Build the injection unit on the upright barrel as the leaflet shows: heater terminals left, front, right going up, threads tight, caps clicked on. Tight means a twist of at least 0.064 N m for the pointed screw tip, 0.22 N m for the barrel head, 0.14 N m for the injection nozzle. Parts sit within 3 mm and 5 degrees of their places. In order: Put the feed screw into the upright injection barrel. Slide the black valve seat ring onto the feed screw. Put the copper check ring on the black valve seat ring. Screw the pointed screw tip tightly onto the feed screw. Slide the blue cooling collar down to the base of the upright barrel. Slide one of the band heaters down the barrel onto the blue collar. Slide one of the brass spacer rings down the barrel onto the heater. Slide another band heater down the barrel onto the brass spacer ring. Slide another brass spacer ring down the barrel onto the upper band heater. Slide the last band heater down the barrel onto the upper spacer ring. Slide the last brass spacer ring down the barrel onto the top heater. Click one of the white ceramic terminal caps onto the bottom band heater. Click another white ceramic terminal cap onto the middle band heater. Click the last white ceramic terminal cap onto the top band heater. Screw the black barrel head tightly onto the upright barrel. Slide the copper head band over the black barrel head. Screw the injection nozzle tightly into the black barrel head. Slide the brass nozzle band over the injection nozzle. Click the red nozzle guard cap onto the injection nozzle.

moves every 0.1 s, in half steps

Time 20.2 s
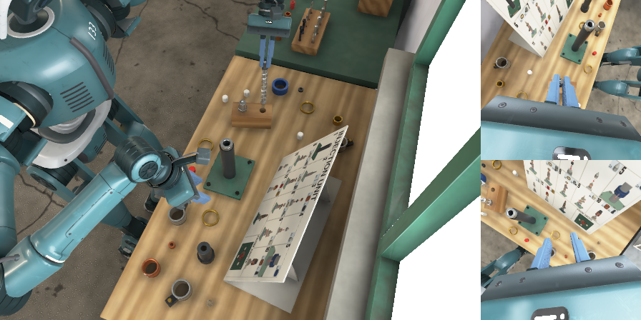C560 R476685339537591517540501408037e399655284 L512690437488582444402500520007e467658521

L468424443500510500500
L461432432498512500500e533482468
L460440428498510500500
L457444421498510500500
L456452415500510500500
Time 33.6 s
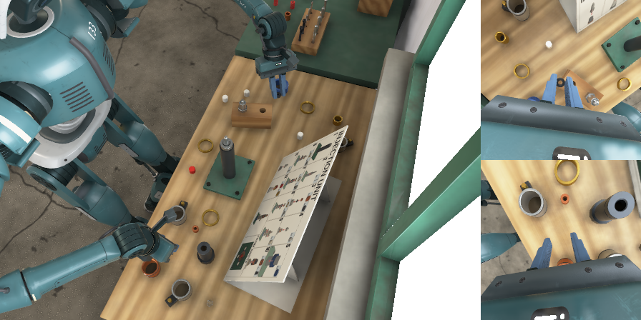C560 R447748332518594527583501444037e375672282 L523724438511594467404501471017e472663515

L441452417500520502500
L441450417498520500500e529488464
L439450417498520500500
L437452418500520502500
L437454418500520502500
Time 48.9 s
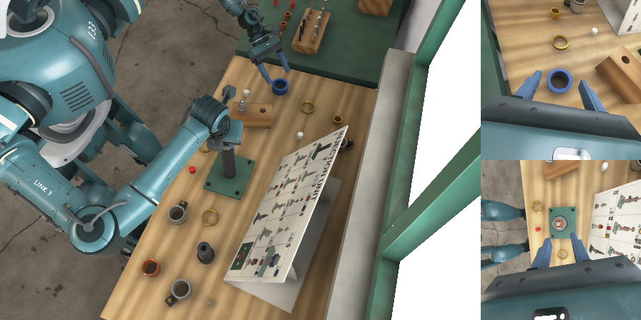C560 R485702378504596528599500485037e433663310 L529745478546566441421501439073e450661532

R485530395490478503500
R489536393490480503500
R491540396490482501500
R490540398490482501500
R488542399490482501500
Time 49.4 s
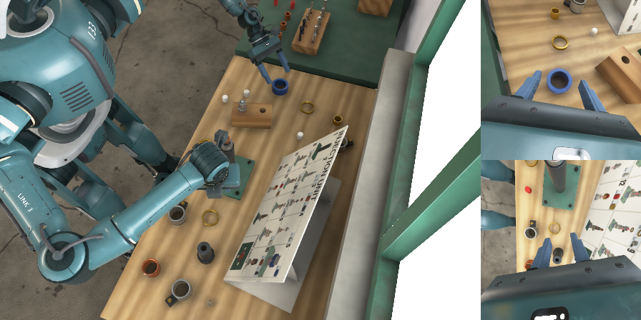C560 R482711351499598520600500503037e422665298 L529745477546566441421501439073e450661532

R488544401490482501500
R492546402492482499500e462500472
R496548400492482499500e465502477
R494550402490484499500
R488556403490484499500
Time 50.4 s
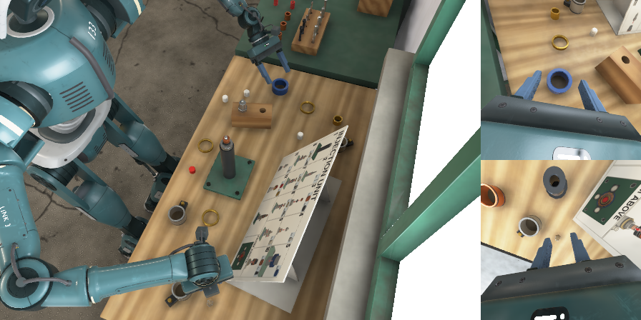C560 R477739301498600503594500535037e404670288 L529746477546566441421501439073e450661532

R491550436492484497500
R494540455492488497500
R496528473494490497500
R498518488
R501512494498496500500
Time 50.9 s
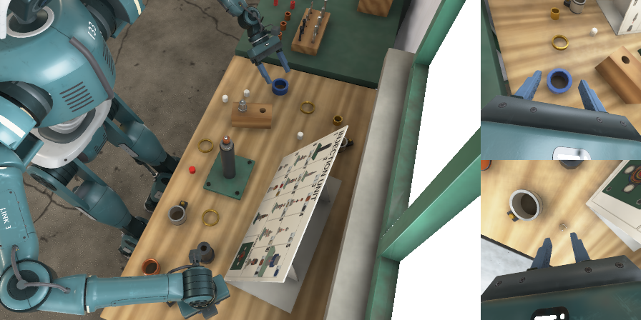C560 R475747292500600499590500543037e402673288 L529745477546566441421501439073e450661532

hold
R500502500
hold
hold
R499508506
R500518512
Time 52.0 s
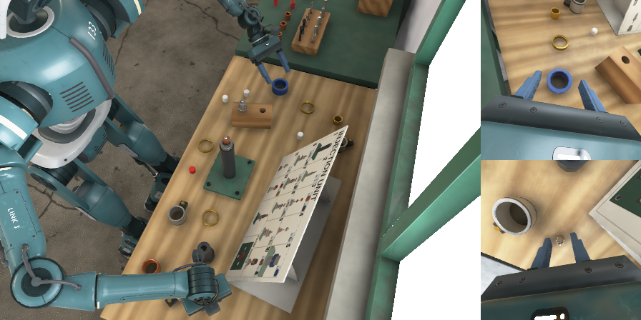C560 R476757295500600499590501544037e404677290 L529745477546566441421501439073e450661532

R498508500
hold
hold
hold
R500500500500500498463
hold
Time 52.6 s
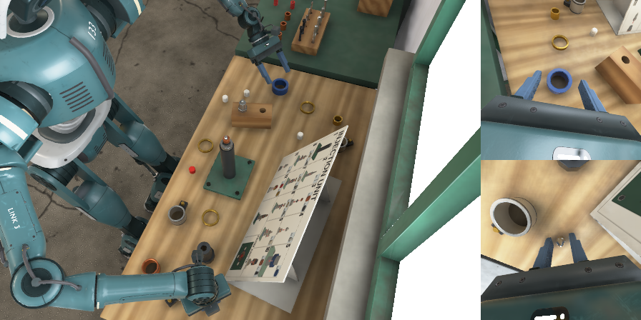C560 R475758295501600499590500544027e404677290 L529745477546566441421501439073e450661532

R500500500500500500500
hold
hold
hold
R500498500 L500502498
R500488502500498500500 L503516494
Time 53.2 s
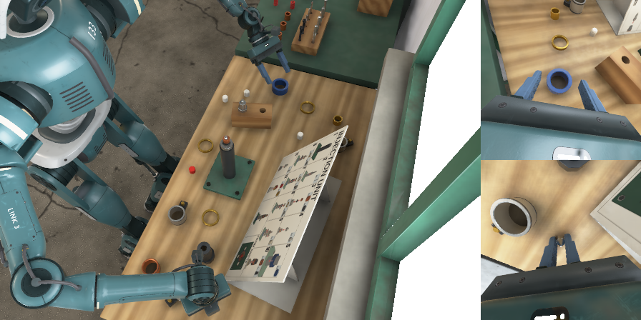C560 R475757295500600499590500544016e404677290 L529746477546566441421501439073e450661532

R501474506500494500500 L506532489
R505454523500486500500 L508542485e520524485
R508440544500478500500 L510540485e525524481
R511434566500472500500 L509528491e516520486
R511432580500470500500 L507518495
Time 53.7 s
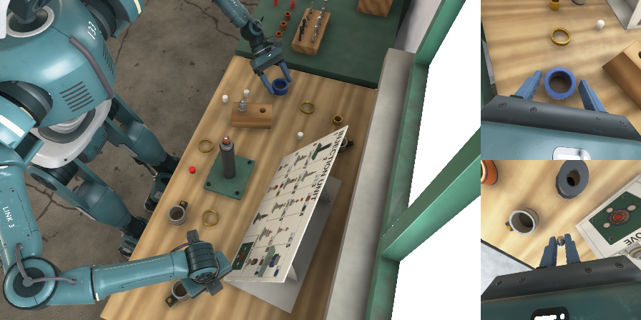C560 R477743306501600498580500559016e404672289 L531755474546566441421501439073e455667528

R510436588500470502500
R510440588500472502500
R510442588502472500500
R507442590502472500500
R507444590500472500500
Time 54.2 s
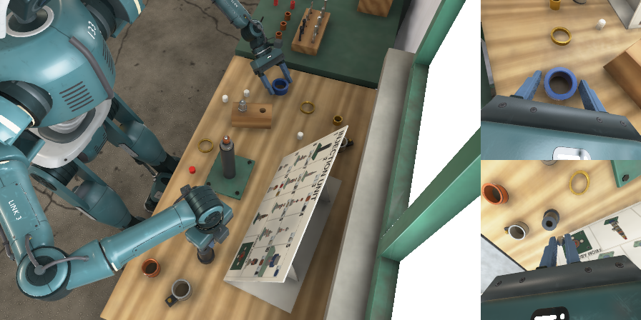C560 R480727330501600499562500578016e412667292 L531755474546566441421501439073e455668528

R509444590500472500500
R513446593500472500500
R515448595500472500500
R514450597500472502500
R514452597500472500500
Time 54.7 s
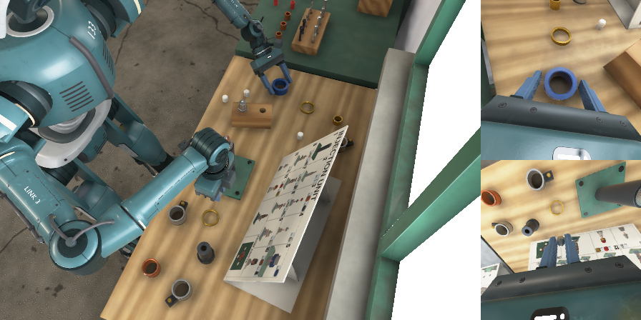C560 R483713355501600498540501592016e426662302 L531755474546566441421501439073e455668528

R512454599500470500500
R510454598502470500500
R512456599502470500500
R514460599500468500500
R514470585500468500500
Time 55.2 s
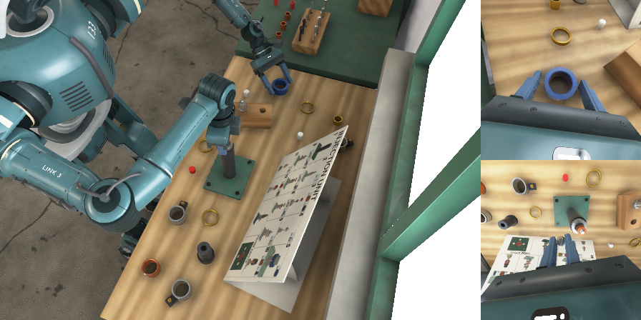C560 R486702382501600499512501599016e440656319 L531755474546566441421501439073e455668528

R510480568500470500500
R506494541500478498500
R501504522500486498500 L500500500
R499510508502492500500
R500510502
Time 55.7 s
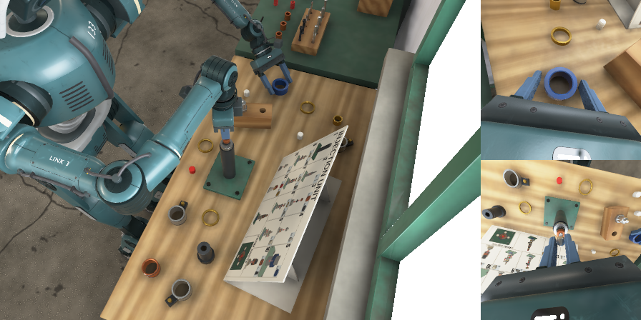C560 R487702390502600500497500600016e444655328 L531755474546566441421501439073e455668528

hold
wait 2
R500500500
R500502500
R500506500
R498510500
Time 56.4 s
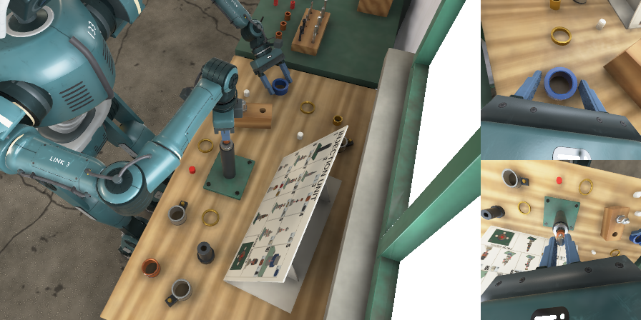C560 R487703390502600500497500600016e444656328 L531755474546566441421501439073e455668528

R498510502
R500508502
R500506500
R500506500
R500506500
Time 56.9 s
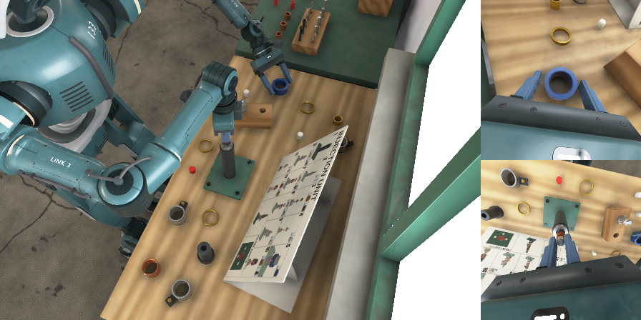C560 R487705390502600500497500600016e444657327 L531755474546566441421501439073e455668528

R500504500
R500504498
hold
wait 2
R500504500498542500500
R502504500498586500500
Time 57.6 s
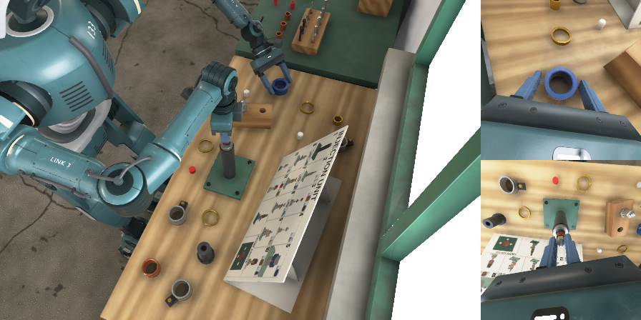C560 R487705390502600499516501599016e444657327 L531755474546566441421501439073e455668528

R502504498500606500500
R500504498500610500500
R502506498500608500500
R502506500500608500500
R502506498500608500500
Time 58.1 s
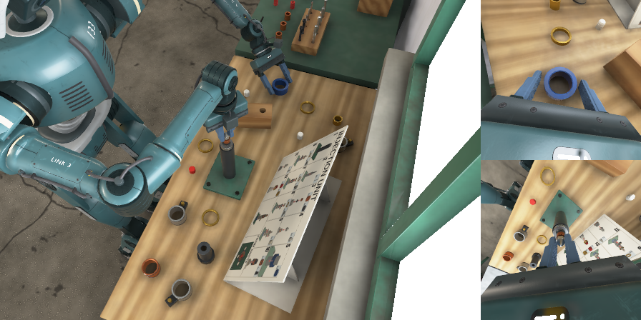C560 R487705389500600498591500541016e444658328 L531755474546566441421501439073e455668528

R502506498500608500500
R502506498500610500500
R502506498500608500500
R502506498500608500500
R502506498500608500500
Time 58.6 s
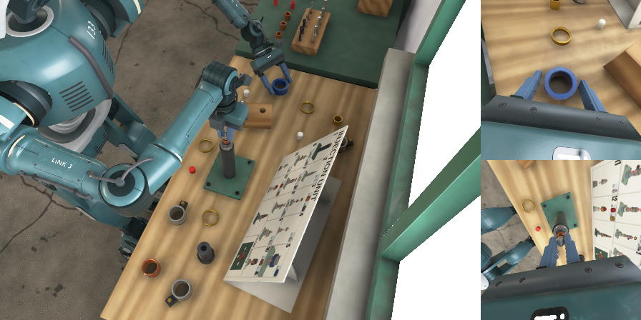C560 R487705389499600499590501456016e444659328 L531755474546566441421501439073e455668528

R500506500500610498500
R500506500500608498500
R500506500500610500500
R500508500500610500500
R500506500500608500500
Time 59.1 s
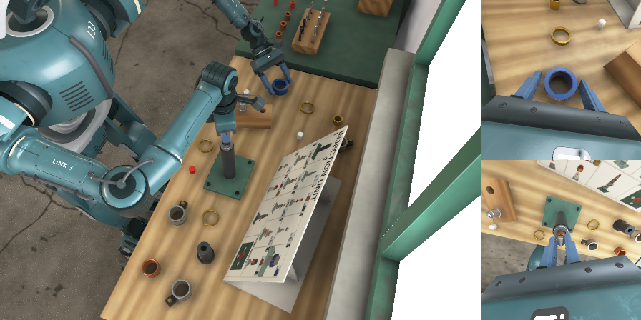C560 R486705389499600500504500400016e444660328 L531755474546566441421501439073e455668528

R500506500502608500500
R500506500502608500500
R500506500502608500500
R500504500500608500500
R500504500500608502500
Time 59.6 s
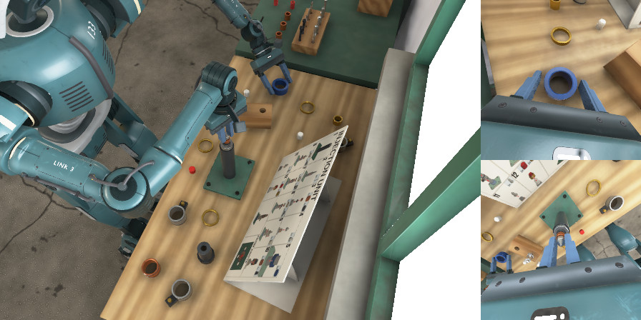C560 R486705389500600501419501442016e444662328 L531755474546566441421501439073e455668528

R500502500502608500500
R500500500502606500500
R500500500500608500500
R500500500500600500500
R500500500500564500500
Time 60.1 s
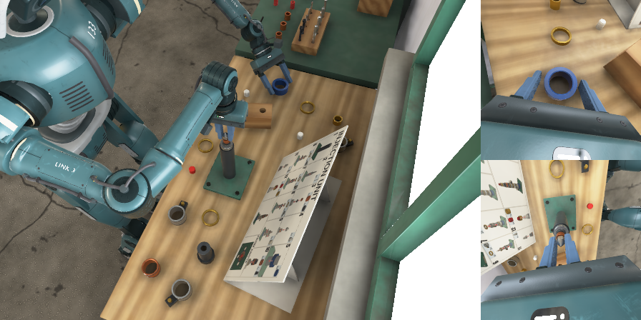C560 R486705390501600501403501524016e444664329 L531755474546566441421501439073e455668528

hold
R500500500500504500500
hold
hold
R500500500500500500515
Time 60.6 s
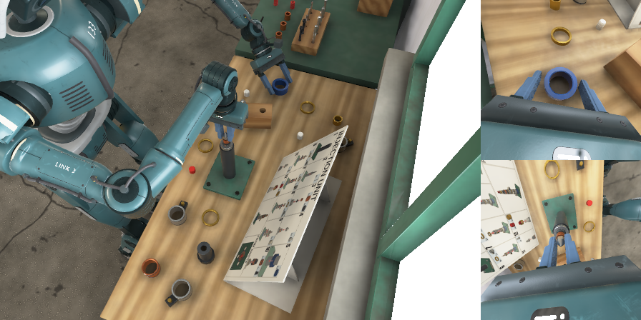C560 R486705390501600501406501534017e444664329 L531755474546566441421501439073e455668528

R500500500500500500509
hold
hold
R500500500500492500500
R500500500500456500500
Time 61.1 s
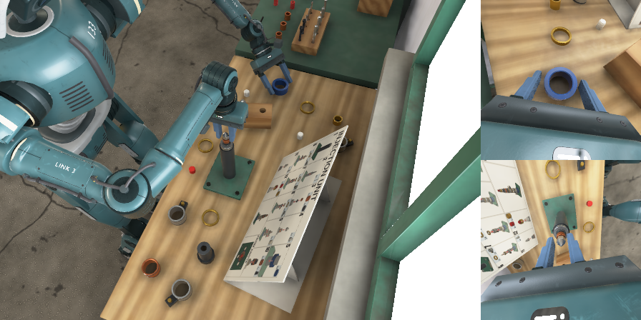C560 R486705390501600501404501529025e444664329 L531755474546566441421501439073e455668528

R500500500500418500500
R500502500500398500500
R500502500500394500500
R500500500500392500500
R500500500500392500500
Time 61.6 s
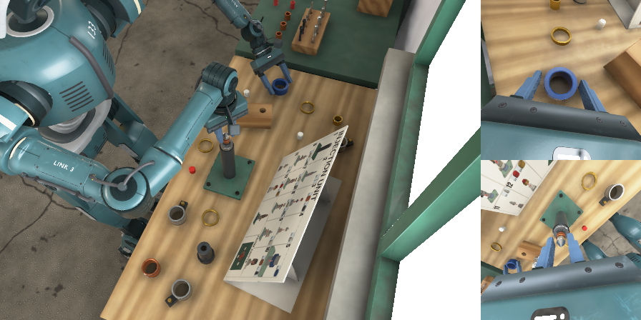C560 R486705389500600502415501448025e444662328 L531755474546566441421501439073e455668528

R500500500500394500500
R500500500500392500500
R500500500500394500500
R500502500500392500500
R500502500500392500500
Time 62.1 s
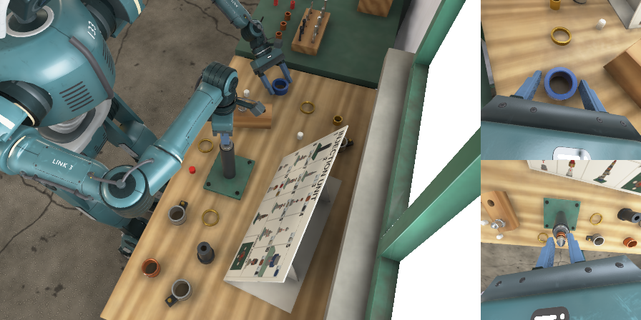C560 R486706389498600501505501400025e444660328 L531755474546566441421501439073e455668528

R500500500500394500500
R500500500500392500500
R502500500500392500500
R502500500500394500500
R500500502500392498500
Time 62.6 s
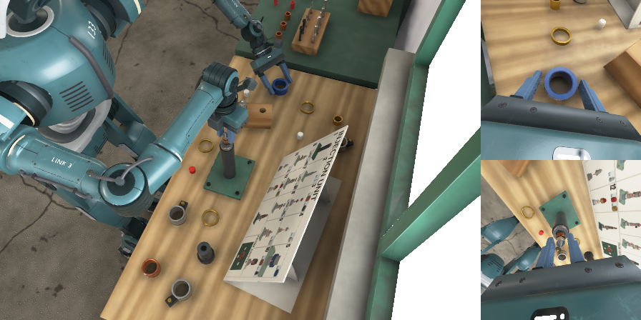C560 R487706389499600499586501449025e444658328 L531755474546566441421501439073e455668528

R500500502500392498500e500504500
R500500500500394500500
R500500500500392502500
R500500500500394500500
R500500500500392500500
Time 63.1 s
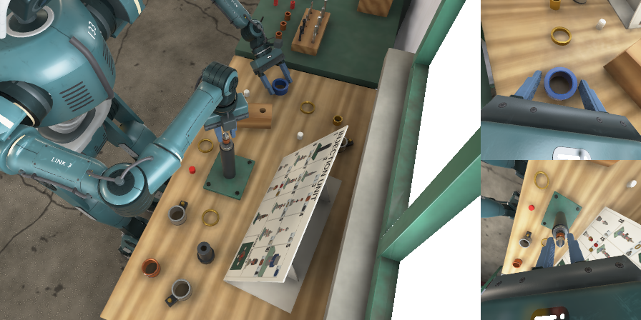C560 R488706389500600499594500534025e444658328 L531755474546566441421501439073e455668528

R498500500500394500500
R498498500500392500500
R500500500500394500500
R500502500500394500500
R500502500500392500500
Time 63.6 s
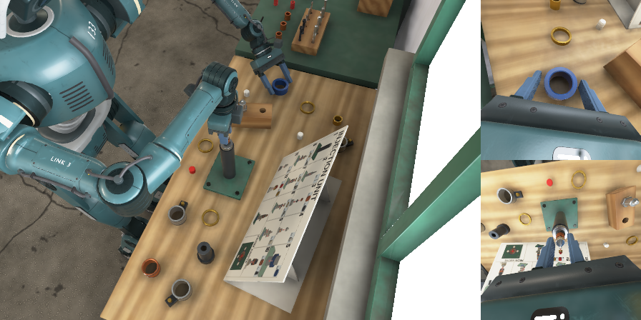C560 R487706390501600500514500599025e444657328 L531755474546566441421501439073e455668528

R500500498498392500500
R502498498498394500500
R502498500500394500500
R500500500500400500500
R500500498500438500500
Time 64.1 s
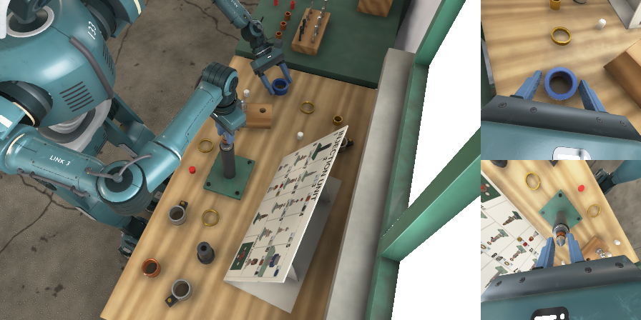C560 R487706390502600500429501571025e444655328 L531755474546566441421501439073e455668528

R500500500500476500500
R500500500500496500500
hold
R500500500500500500475
hold
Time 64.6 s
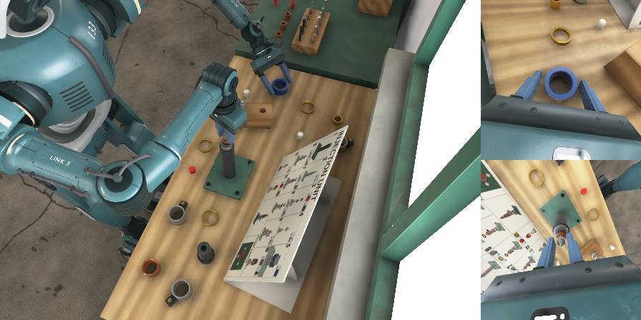C560 R487706390502600501426501567018e444655327 L531755474546566441421501439073e455668528

hold
hold
R500500500500508500500
R500500500500544500500
R500500500500582500500
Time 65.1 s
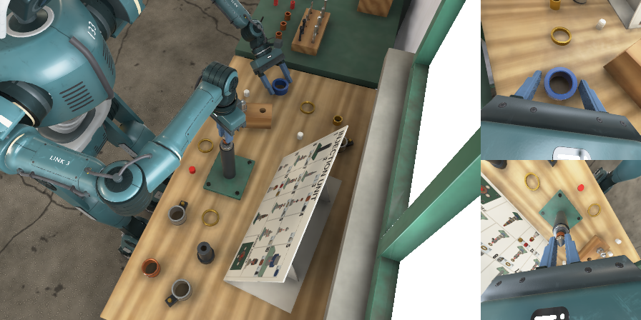C560 R487706390502600500442501581016e444655327 L531755474546566441421501439073e455668528

R500500500500602500500
R500498500500608500500
R500498500500608500500
R500500500502608500500
R500500500502608498500
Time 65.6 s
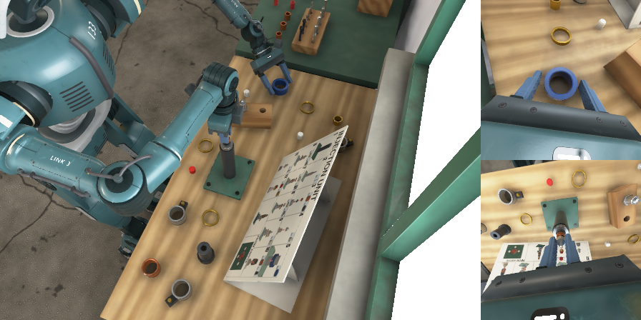C560 R487706390501600499526501597016e444656328 L531755474546566441421501439073e455668528

R500500500500608498500e498510498
R500500500500608500500
R500500500502606500500
R500500500500606500500
R500500500500608500500
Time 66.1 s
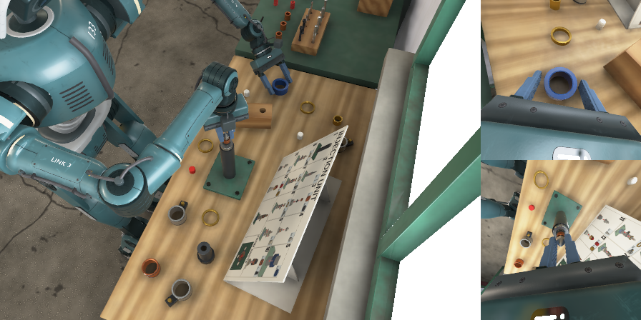C560 R487706389500600498597501523016e444657328 L531755474546566441421501439073e455668528

R500500502500608500500
R500500500500608498500
R500500500500608498500
R500500500502606498500
R500502500500608500500
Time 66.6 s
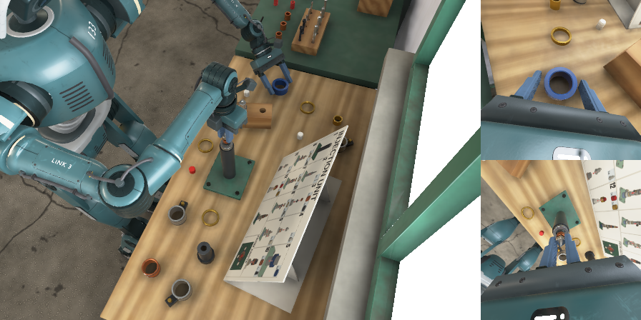C560 R487706388499600500573501432016e444659328 L531755474546566441421501439073e455668528

R500502500500606500500
R500502500500608500500
R500500500500608500500
R500500500500608500500e498514500
R500500500500608500500
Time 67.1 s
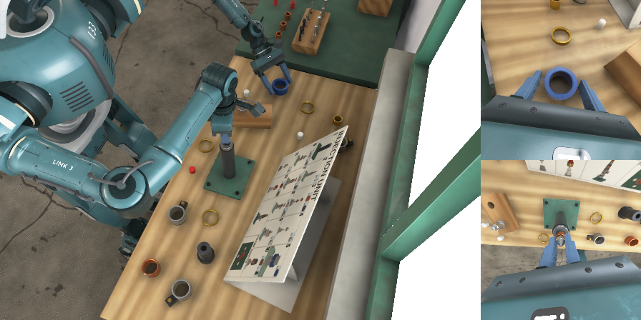C560 R486706389499600501484501401016e444660328 L531755474546566441421501439073e455668528

R500500500500606500500
R502500500500608500500
R500500500500608500500
R500502500500606500500
R500500500500606500500
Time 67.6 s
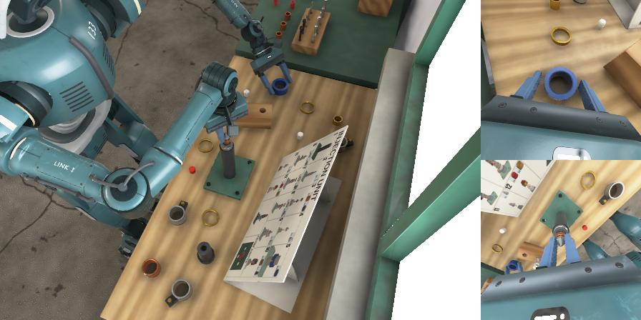C560 R486706389500600502409501458016e444663328 L531755474546566441421501439073e455668528

R502500500500606500500
R502500502500608500500
R500500502500602500500
R500500502500564498500
R500500502500526498500
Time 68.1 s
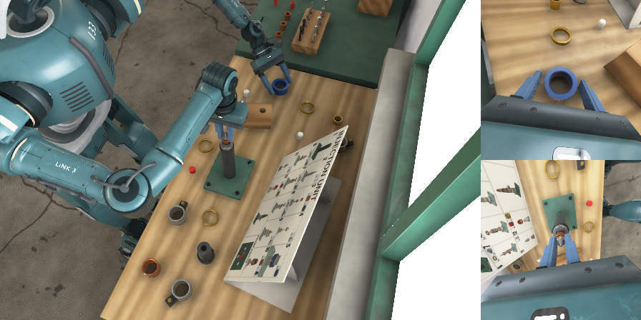C560 R486706390501600501406501534016e444664329 L531755474546566441421501439073e455668528

hold
hold
R500500500500498500514
R500500500500498500509
hold
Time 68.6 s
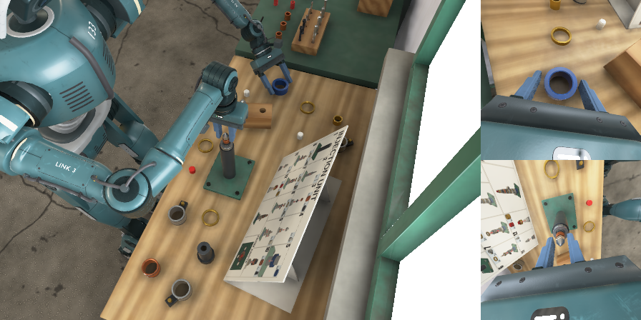C560 R486706390501600501406501534025e444664329 L531755474546566441421501439073e455668528

hold
R500500500500494500500
R500502500500458500500
R502502500500416500500
R500500498500396500500
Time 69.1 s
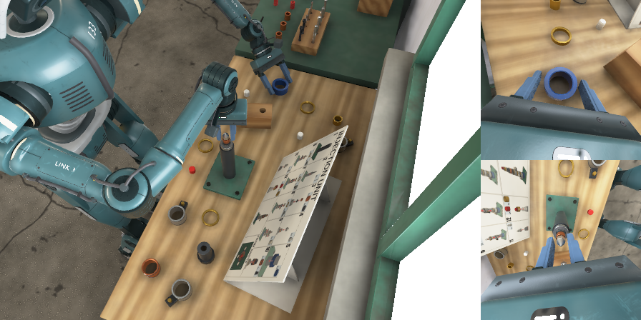C560 R486706390501600501400501494025e444664329 L531755474546566441421501439073e455668528

R500498498500392500500
R500500500500392500500
R500500500500394500500
R500500500500394500500
R500500500500392500500
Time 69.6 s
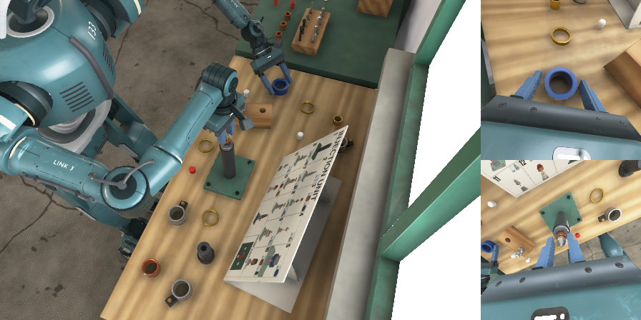C560 R486706389499600501449501414025e444661328 L531755474546566441421501439073e455668528

R500502500500390500500
R500500498500394500500
R500498498500392500500
R500498500500394500500
R500500500500392500500
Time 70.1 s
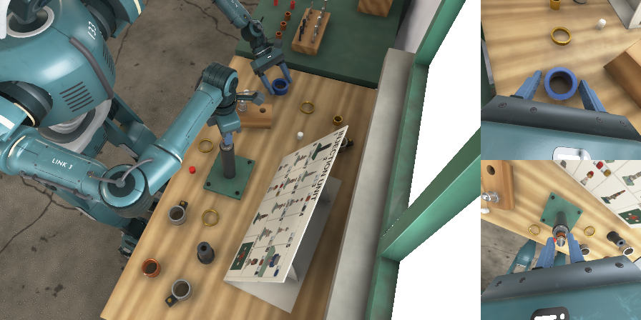C560 R486706389498600500544501410025e444659328 L531755474546566441421501439073e455668528

R500500500500392500500
R502500500500394500500
R502500500500394500500
R500500500500392500500
R498500500500392500500
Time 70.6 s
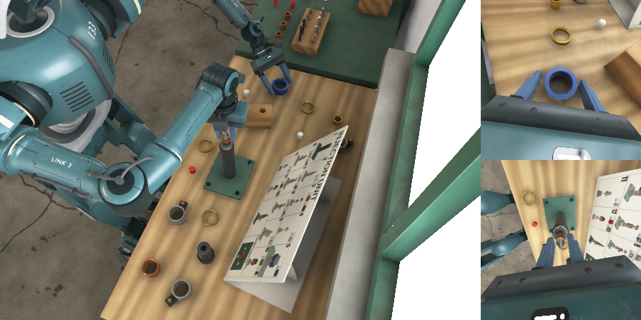C560 R487706389499600499599501486025e444657328 L531755474546566441421501439073e455668528

R498500500500394500500
R500500500500394500500
R500500500500392500500
R500500500500392500500
R500500500500392500500
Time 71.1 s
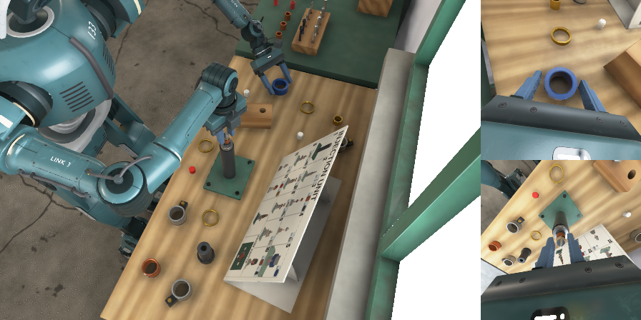C560 R487706390501600499567500574025e444656327 L531755474546566441421501439073e455668528

R500500500500394500500
R500500500500390500500
R500500500500394500500
R500500500500392500500
R500500500500392500500
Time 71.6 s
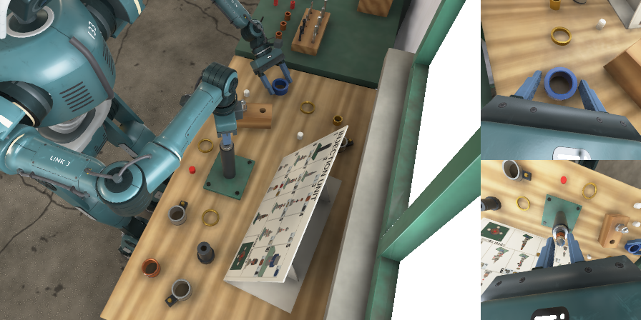C560 R487706390502600500475500597025e444656327 L531755474546566441421501439073e455668528

R500500500500392500500
R500500500498400500500
R502500500498436500500
hold
R500500500
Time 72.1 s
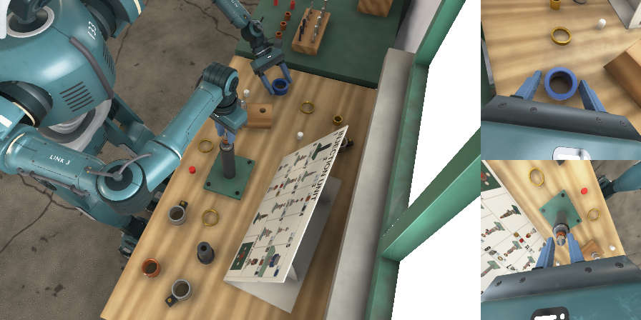C560 R487706390502600500426501567025e444655328 L531755474546566441421501439073e455668528

hold
R500500500502500500475
R500500500
R500500500500500500500
hold
R500500500500508500500
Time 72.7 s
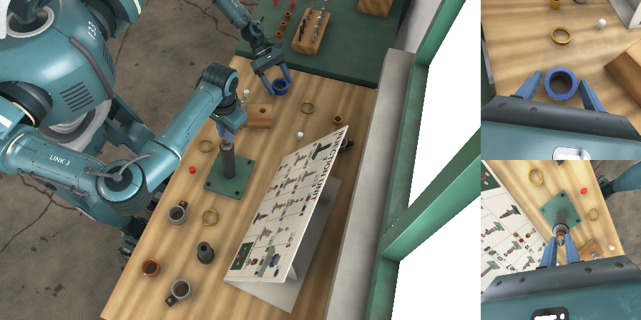C560 R487706390502600501426501567016e444655328 L531755474546566441421501439073e455668528

R500500498500544500500
R500500498500584500500e498508498
R500500500500602500500
R500500500500608500500
R498500500500608500500
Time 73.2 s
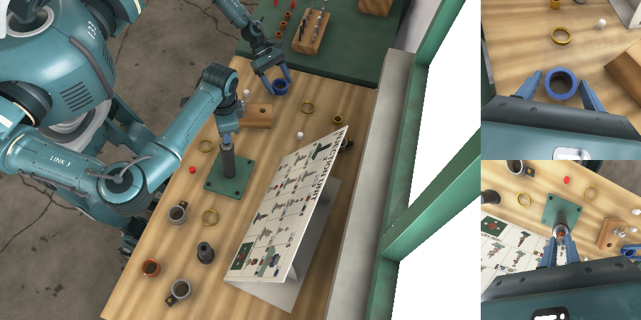C560 R487706390502600500486501599016e444656327 L531755474546566441421501439073e455668528

R498500500500608500500
R498500500500608500500
R498500500502606500500
R498500502502608500500
R498500502500608500500
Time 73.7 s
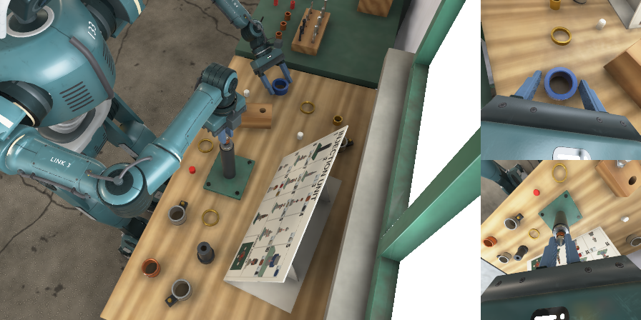C560 R487706389501600499575500566016e444657327 L531755474546566441421501439073e455668528

R500500502500606500500
R500500502502606500500
R500500502502606500500
R500502502500606500500
R500502502500608500500e500514502
